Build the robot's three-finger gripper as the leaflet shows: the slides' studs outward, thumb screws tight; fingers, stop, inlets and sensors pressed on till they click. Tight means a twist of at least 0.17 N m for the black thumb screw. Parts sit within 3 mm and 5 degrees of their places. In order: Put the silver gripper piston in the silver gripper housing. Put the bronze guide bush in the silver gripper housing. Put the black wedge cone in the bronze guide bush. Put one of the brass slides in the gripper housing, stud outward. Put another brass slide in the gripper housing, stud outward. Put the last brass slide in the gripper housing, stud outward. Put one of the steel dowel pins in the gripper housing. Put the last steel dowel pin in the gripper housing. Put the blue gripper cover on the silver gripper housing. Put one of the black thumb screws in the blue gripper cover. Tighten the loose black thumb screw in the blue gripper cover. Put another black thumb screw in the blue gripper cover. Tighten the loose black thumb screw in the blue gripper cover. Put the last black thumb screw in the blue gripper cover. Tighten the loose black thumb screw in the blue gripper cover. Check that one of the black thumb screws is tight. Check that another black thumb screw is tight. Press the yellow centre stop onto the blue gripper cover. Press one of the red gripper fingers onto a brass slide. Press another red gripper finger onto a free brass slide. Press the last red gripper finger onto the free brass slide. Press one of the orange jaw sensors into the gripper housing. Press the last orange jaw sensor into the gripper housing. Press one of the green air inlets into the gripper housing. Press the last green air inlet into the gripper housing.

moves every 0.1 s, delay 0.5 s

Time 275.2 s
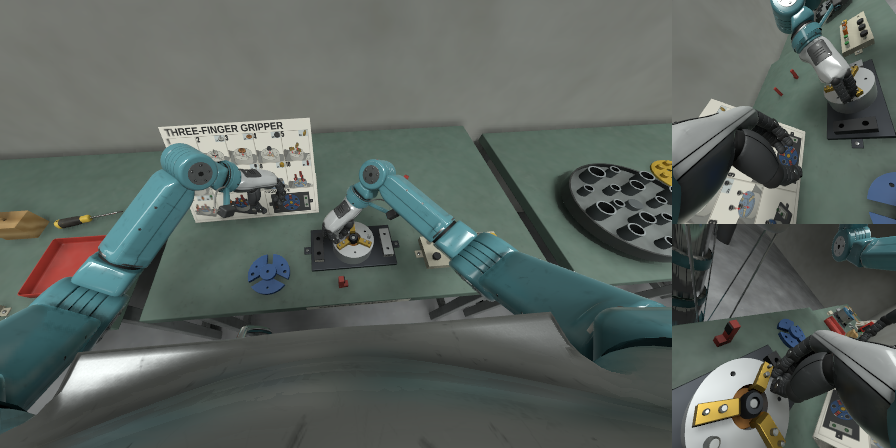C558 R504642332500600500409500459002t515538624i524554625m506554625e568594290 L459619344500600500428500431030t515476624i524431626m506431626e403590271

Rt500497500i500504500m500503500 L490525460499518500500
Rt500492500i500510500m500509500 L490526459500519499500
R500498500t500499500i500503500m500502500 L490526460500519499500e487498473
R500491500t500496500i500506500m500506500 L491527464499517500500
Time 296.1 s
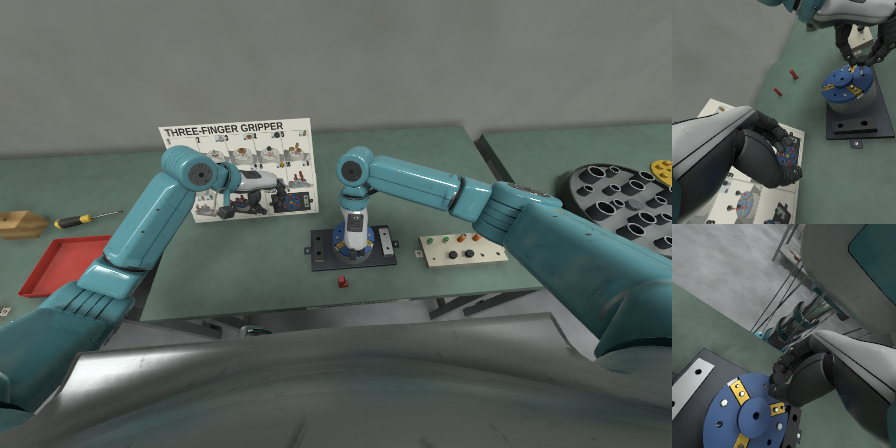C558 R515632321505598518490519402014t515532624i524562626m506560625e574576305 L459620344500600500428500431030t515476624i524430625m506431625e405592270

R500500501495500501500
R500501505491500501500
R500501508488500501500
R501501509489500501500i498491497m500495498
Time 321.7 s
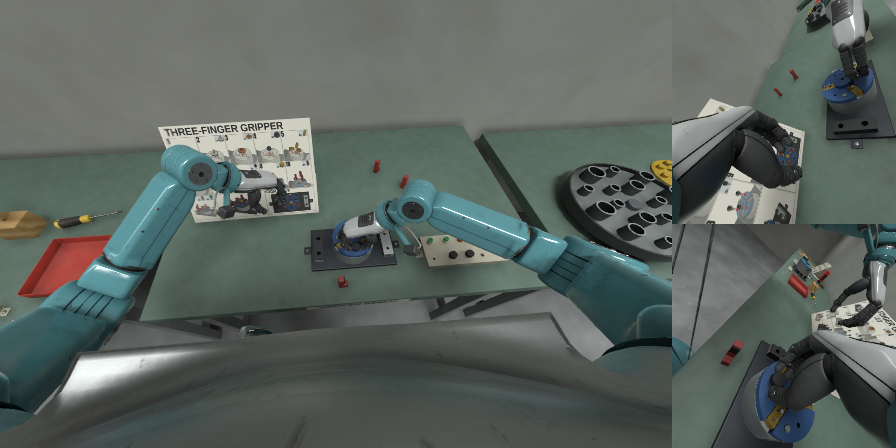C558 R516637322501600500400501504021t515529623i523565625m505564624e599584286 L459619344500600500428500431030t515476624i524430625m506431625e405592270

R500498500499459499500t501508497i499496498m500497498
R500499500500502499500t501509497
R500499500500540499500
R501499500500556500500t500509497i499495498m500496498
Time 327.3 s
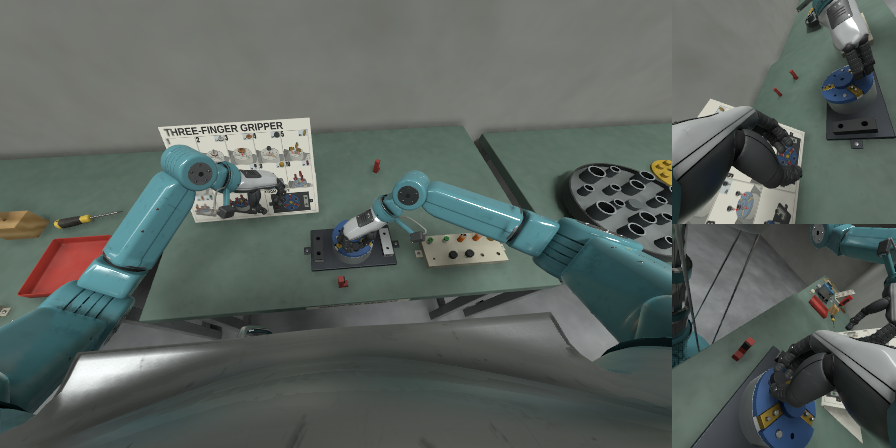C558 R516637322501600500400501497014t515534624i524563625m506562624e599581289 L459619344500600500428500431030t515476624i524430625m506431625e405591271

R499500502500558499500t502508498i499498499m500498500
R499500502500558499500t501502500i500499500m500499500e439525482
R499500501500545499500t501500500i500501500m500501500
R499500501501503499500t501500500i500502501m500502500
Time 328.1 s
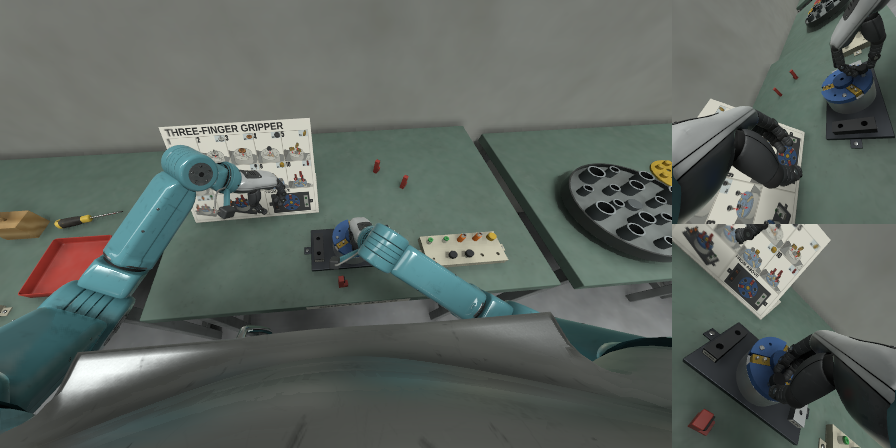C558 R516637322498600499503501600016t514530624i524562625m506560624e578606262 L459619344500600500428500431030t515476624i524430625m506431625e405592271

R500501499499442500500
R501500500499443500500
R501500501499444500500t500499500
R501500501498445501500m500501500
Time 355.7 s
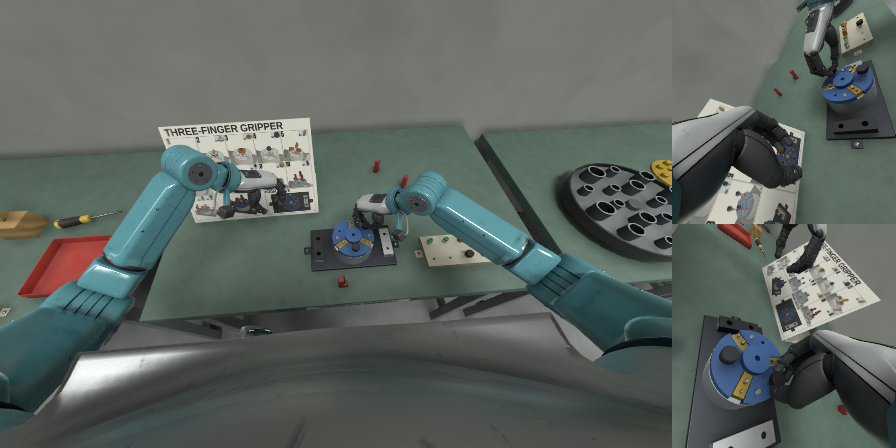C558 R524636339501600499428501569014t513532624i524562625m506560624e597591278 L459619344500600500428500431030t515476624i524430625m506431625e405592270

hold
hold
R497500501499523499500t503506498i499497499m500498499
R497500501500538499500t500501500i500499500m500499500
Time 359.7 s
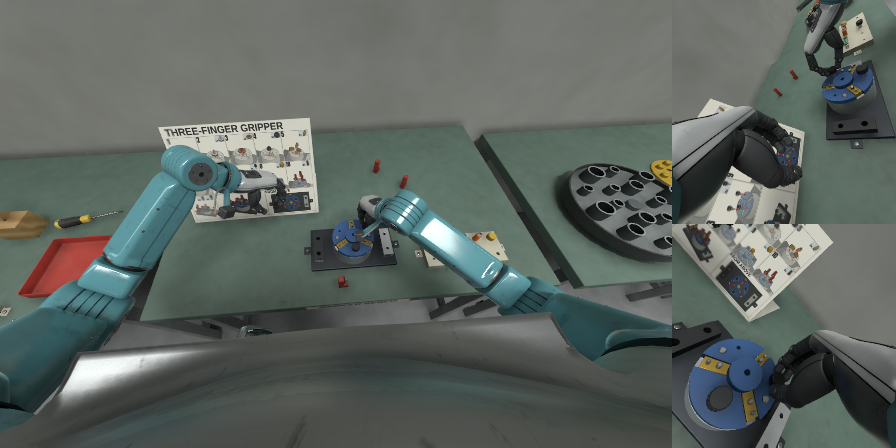C558 R524636339500600499486500599015t514532624i523562625m506561624e587600272 L459620344500600500428500431030t515476624i524430625m506431625e405592271

R500500499500442500500
R499500500499442500500t500498500m500501500
R500500501499444500500m500501501
R501500501499445501500t501499500m501502501
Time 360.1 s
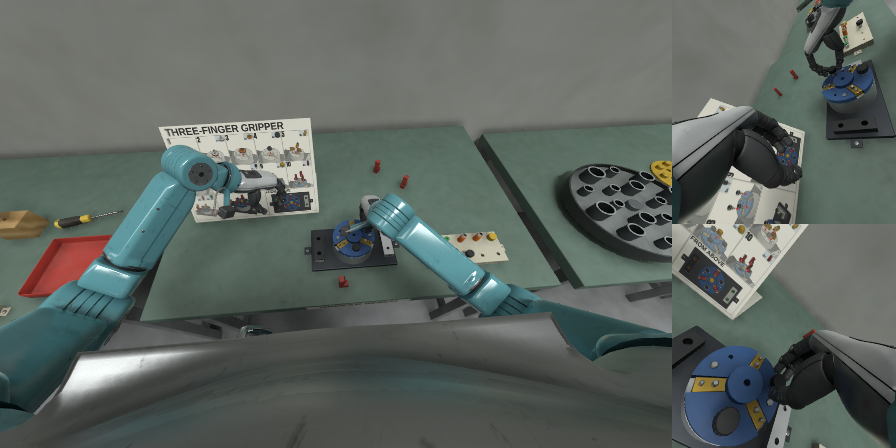C558 R524636339500600500490500599020t514529624i524565625m506562624e580603270 L459620344500600500428500431030t515476624i524430625m506431625e405592270

R501500501499444501500
R500500501499443500500
R499500500499442500500
R498500500499441500500t500502500i500499500m500499500
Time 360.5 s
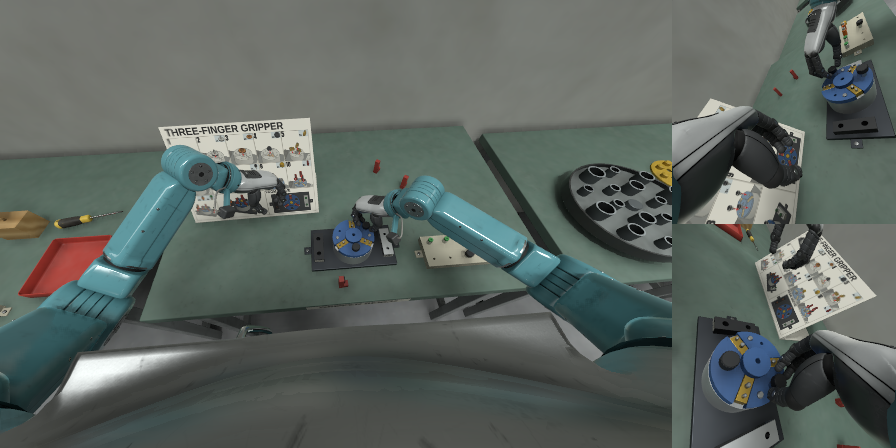C558 R524637339502600500420501559024t514527624i524567625m506565624e598591278 L459620344500600500428500431030t515476624i524430625m506431625e405592270

R498500500499441500500t500505500i500495500m500495500
R499499500499442499500
R500499499499442499500t500502500i500498500m500499500
R500499499500444499500t500504499i500499499m500499499
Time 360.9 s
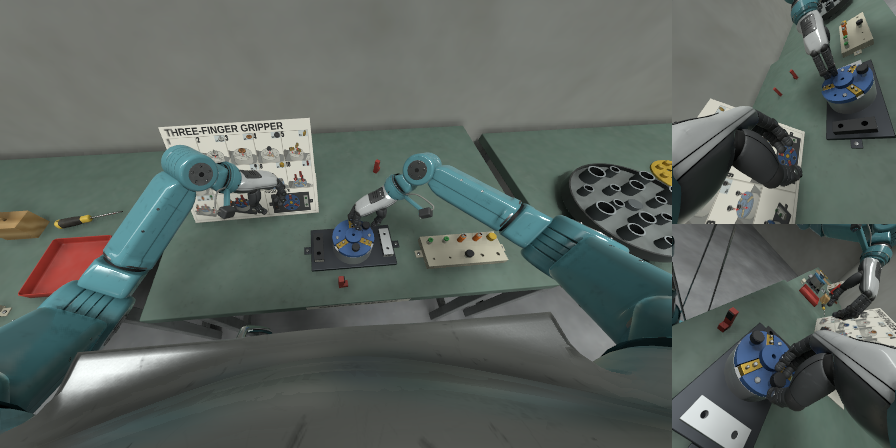C558 R524637339501600501401501483025t515527624i524567625m506567625e595582291 L459620344500600500428500431030t515476624i524430625m506431625e405592270

R500499499500479499500t501511497i499496498m500497498
R499500499500523498500t501517494i499493497m499493497
R501501499499550499500t501517494i499493498
R501500499499557500500t502518494i499492498m500494498e552517478
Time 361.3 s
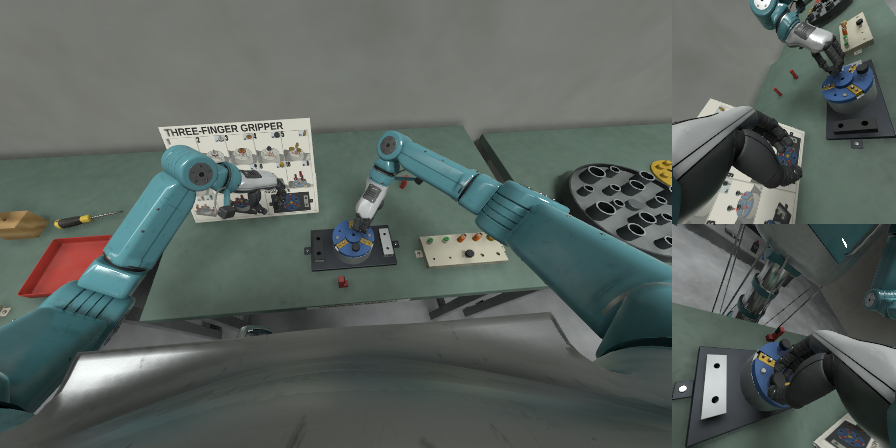C558 R524637339499600501446500416018t515530624i524563625m506563625e576576305 L459620344500600500428500431030t515476624i524430625m506431625e405592270

R500500499500558500500m500494498
R499500498500558500500i499491498
R500500499500558500500t503516495
R499500499500558500500
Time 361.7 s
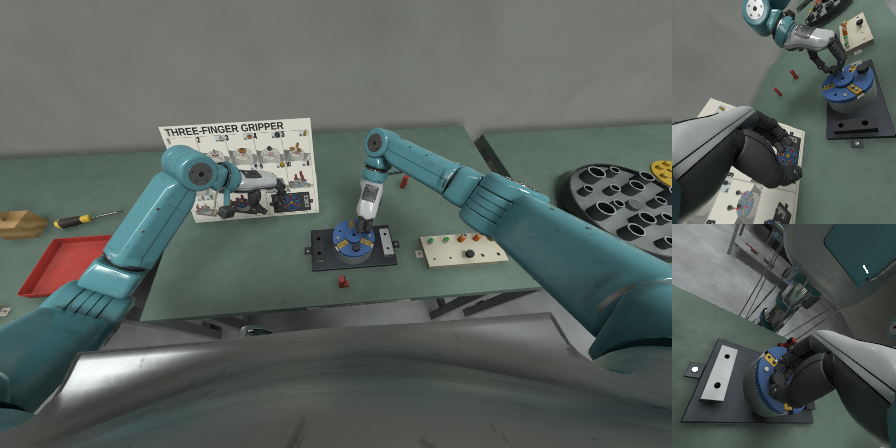C558 R524637339500600501454501411015t515532624i523562624m506561624e569573307 L459620344500600500428500431030t515476624i524430625m506431625e405592270

R498500498500556501500t503514496i498494498m500495498e523517465
R498500498501555501500t503512497m500497499e509524464
R498501499501556501500t503511497i499495498
R498501499501558500500t504510497i499496499
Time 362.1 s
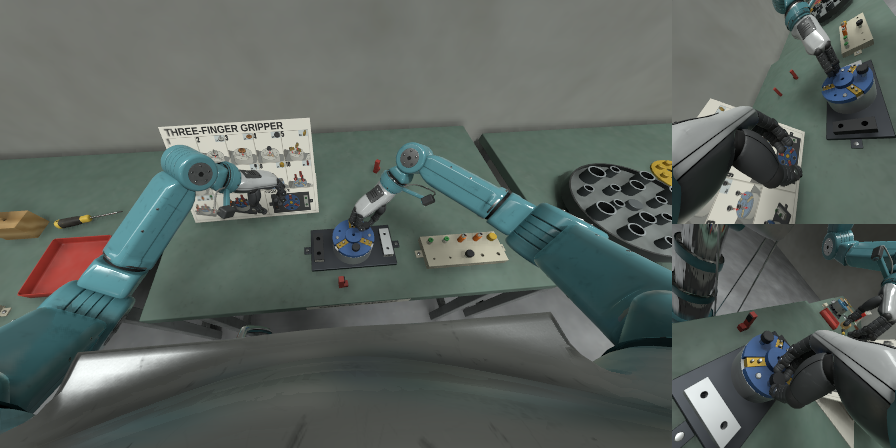C558 R524636339501600500403501475014t514533624i524562625m506561624e589580296 L459619344500600500428500431030t515476624i524430625m506431625e405592270

R498500500500558500500m500498499
R498500500501558500500
R498500500501542500500
R498500500501520500500
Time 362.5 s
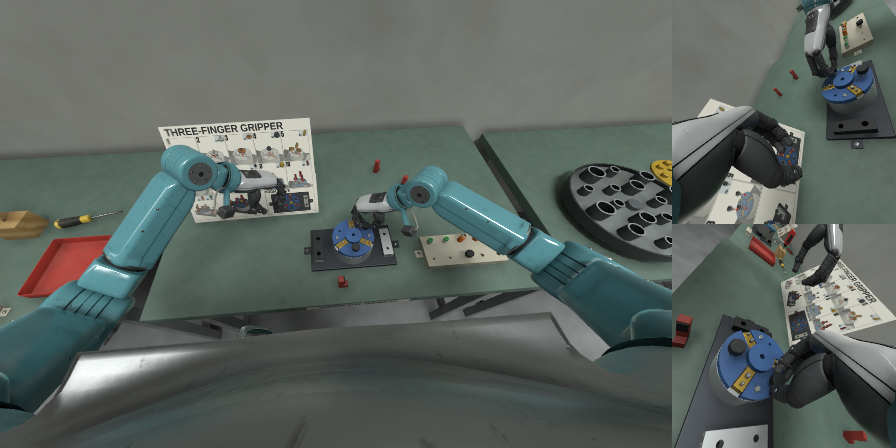C558 R524636339501600500415501553014t514532624i523562625m506561624e599587282 L459619344500600500428500431030t515476624i524430625m506431625e405592270

Rt503511497i500495498m500497499
hold
hold
R498500501500523500500t502507498i499497499m500498499
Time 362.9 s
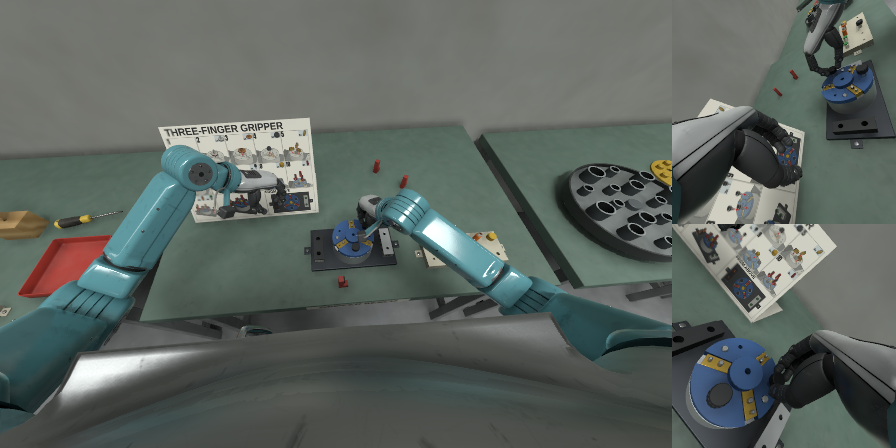C558 R524636339500600500480501598015t515532624i523562625m506561624e588600272 L459620344500600500428500431030t515476624i524430625m506431625e405592271

R498500501500539500500t500502500i499499500m500499500
R498500501500511499500t500499500i500501500m500501500
R498500501500470499500i500502500m500502500
R500500500500448500500t501499500i500503500m500502500
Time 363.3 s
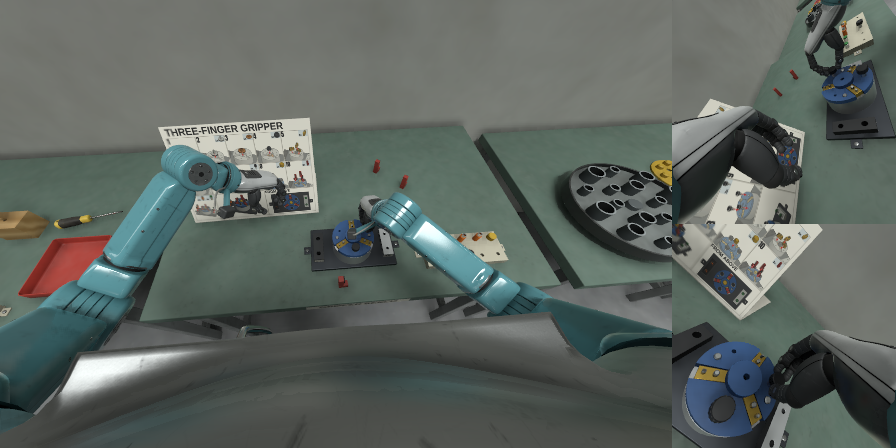C558 R524636339500600500489500599015t515532624i524562625m506561624e583602270 L459619344500600500428500431030t515476624i524430625m506431625e405592271

R500500499500443500500t501498500i500503501m500503500
R499500500500442500500i500502500
R500500500499442501500
R501500501499443501500t500499500i500501500m500502501
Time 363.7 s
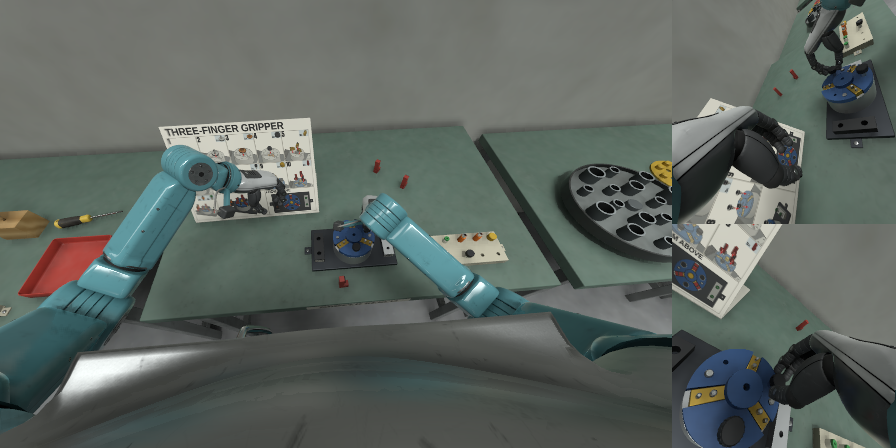C558 R524636339501600499507500600017t514530624i523563625m506562624e576605269 L459620344500600500428500431030t515476624i524430625m506431625e405592271

R501500502499445501500t500499500
R500500501499444501500m500502501
R500499501500443500500t500499500
R499499500500442500500
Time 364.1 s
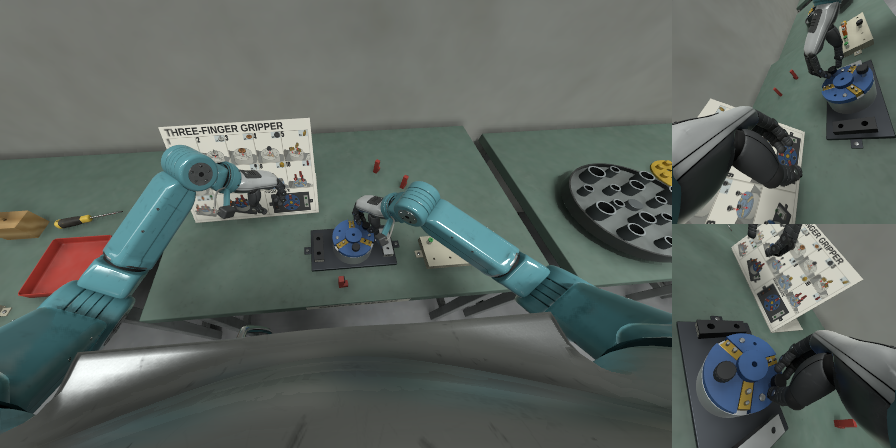C558 R524637339502600500432501573022t515528624i523566625m506565624e594595275 L459620344500600500428500431030t515476624i524430625m506431625e405592270

R499500500499441500500t500503500i500498500m500498500
R499500500499441500500t500505500i500496500m500495500
R499500500499442499500t500505500i500496500
R499500499499442499500t500501500i500499500m500499500
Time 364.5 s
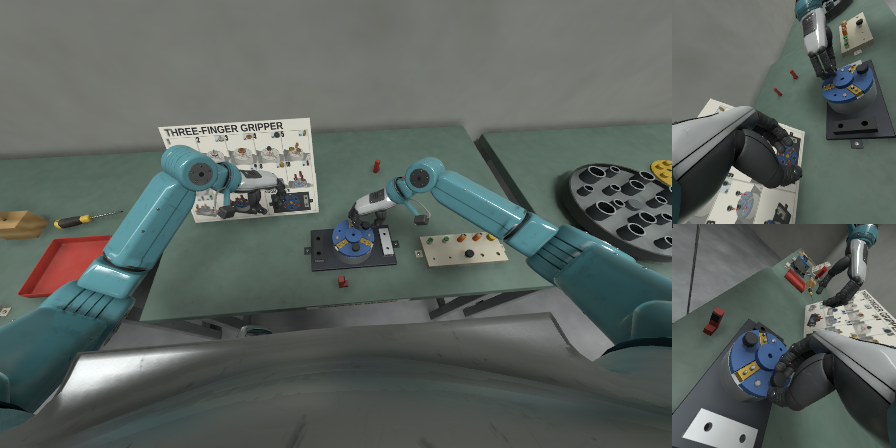C558 R524637339501600500400501502025t515527624i524567625m506567625e597584288 L459620344500600500428500431030t515476624i524430625m506431625e405592270

R499499499499447499500t501507498i500497499m500498499
R499499499500483498500t501513496i499494498m500495497
R500499499500526498500t501516495i499493498m500493497
R500500499500551499500i499493498e546516484
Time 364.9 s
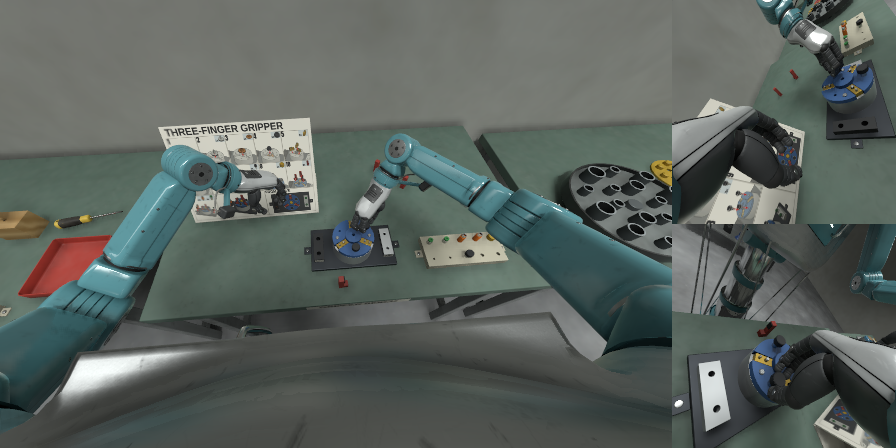C558 R524637339499600501432500427019t515530624i524564625m506564625e581578302 L459620344500600500428500431030t515476624i524430625m506431625e405592270

R500500499500557500500t501516495i499493498
R500500499500558500500
R500500499500558500500t503515495
R499500499500558501500t503514496i499494499
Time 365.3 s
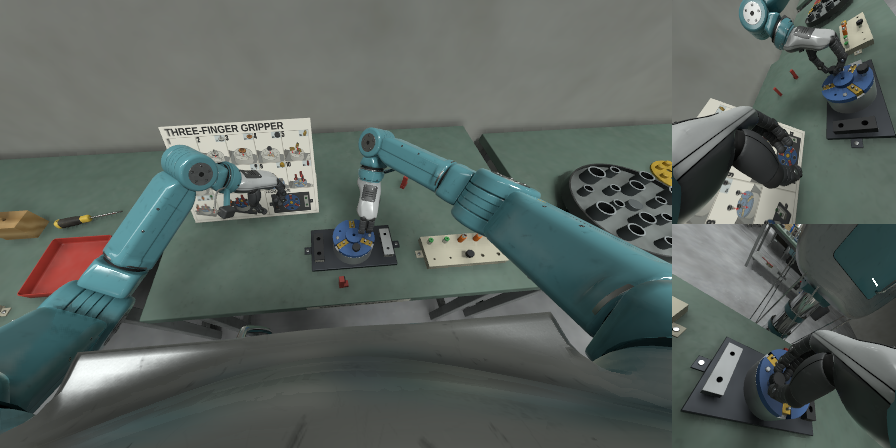C558 R524637339500600501469501405015t516532624i524563625m506561624e565572308 L459620344500600500428500431030t515476624i524430625m506431625e405591270

R499500499500557501500t503513496i499495499m500496499
R498500499500556501500e521517466
R498500499501555500500t503510497i499496498m500497499e507523465
R498500499501556500500i499496499
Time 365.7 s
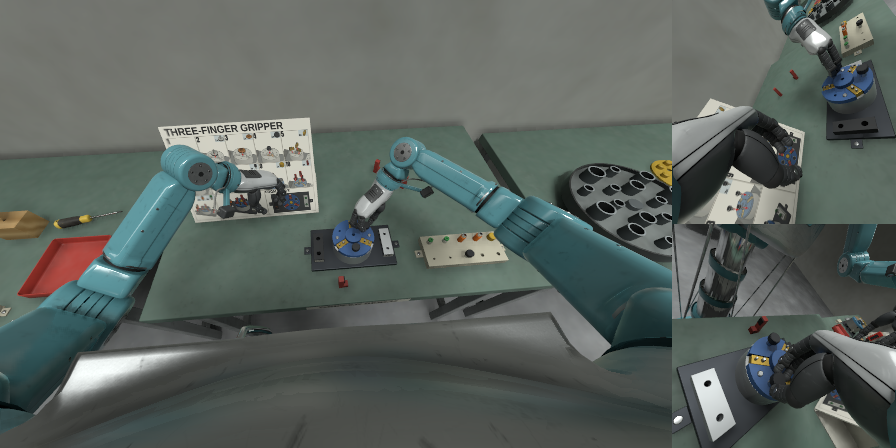C558 R524636339501600500409501458014t514532624i524562625m506561624e584579299 L459619344500600500428500431030t515476624i524430625m506431625e405592270

R498500500501557500500t504509498i499497499
R498500500501558500500
R498500501501558500500t503508498m500498499
R498500501501558500500t501504499i500499500m500499500
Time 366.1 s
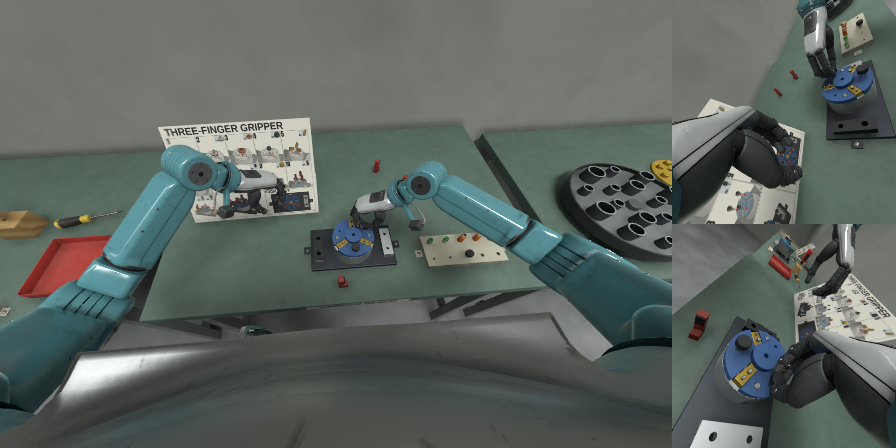C558 R524636339501600499407501538014t514532624i524562625m506561624e598585285 L459619344500600500428500431030t515476624i524430625m506431625e405592270

R499500500501556499500t499500500i500501500m500501500
R499500500501521499500t500499500m500502500
R499500501500477499500i500502500m500502500
R500501500500450499500t501498500i500503500m500502500
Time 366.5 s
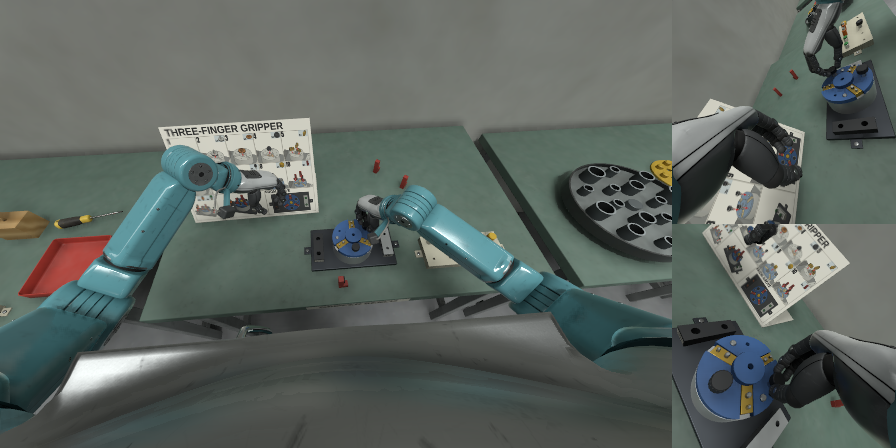C558 R524637339500600499464501593015t515532624i524562625m506561624e592597273 L459620344500600500428500431030t515476624i524430625m506431625e405592270

R500500500500443499500t500498499i500503500m500503500
R500500500500442499500
R500500500499442500500t500498500
R500500500499443500500i500501500m500501500
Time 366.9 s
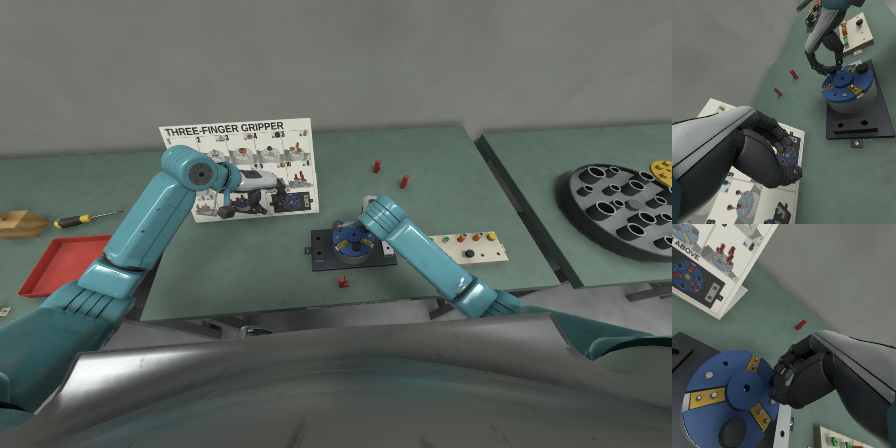C558 R524636339499600500511500599018t513530624i524563625m506563625e575605268 L459620344500600500428500431030t515476624i524430625m506431625e405592270

R501500501499444501500t501499501m500501501
R501500502499444501500i500501500
R500500501499443500500t501500500
R499500500499441500500
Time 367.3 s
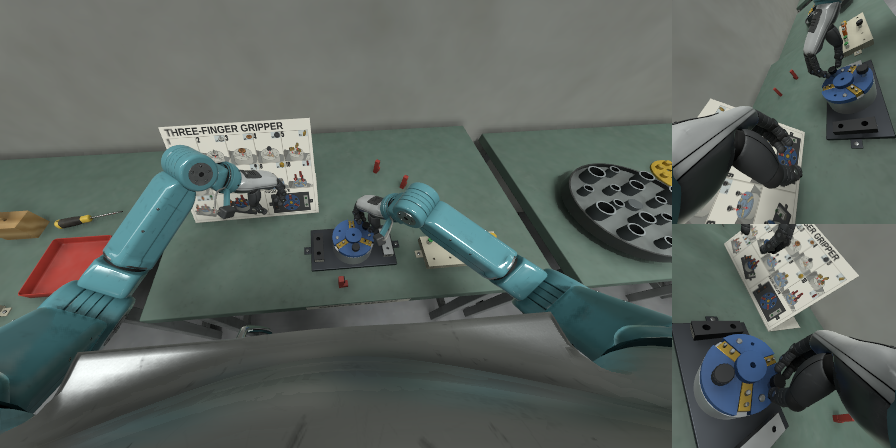C558 R524637339501600500435501576023t514528624i524566625m506566625e593596274 L459620344500600500428500431030t515476624i524430625m506431625e405592270

R499500500499441500500t500502500m500499500
R499500500499442500500t500505500i500496500m500495500
R499499499500442500500m500495500
R499499499500441499500t500504500i500496500
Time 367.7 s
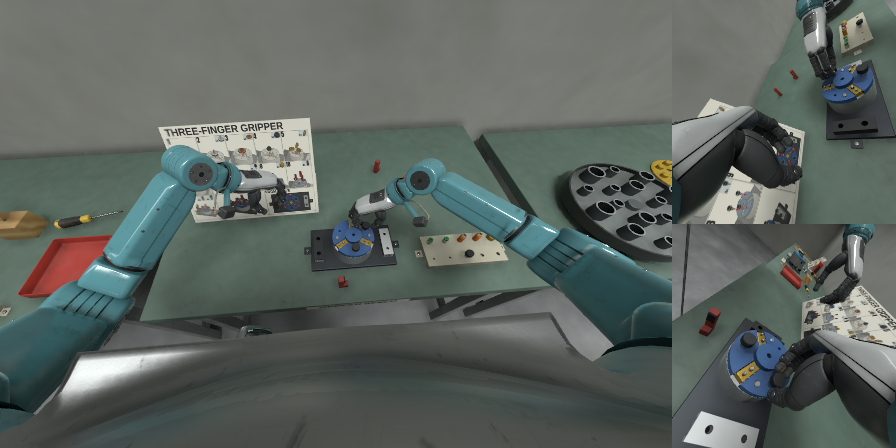C558 R524637339501600500400501506026t515526625i524567625m506567625e597584287 L459620344500600500428500431030t515476624i524430625m506431625e405592270

R499499499499442499500t500501499i500501500m500499499
R499499500499475499500t501507498i500499500m500498499
R499500500500520499500t501512497i499497499m500496498
R501501499500548499500t501515495i499494498m500494497
